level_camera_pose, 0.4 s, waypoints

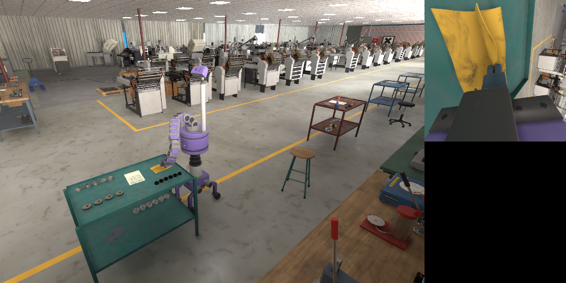R -528 1218 1989, -56 62 55, -45 -78 44, 2. Base. Camera 1256, 0 43 90, 100 0 0
R368805747444562555455422544002 B500500500

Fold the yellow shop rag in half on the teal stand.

R373808743456578545445437555000
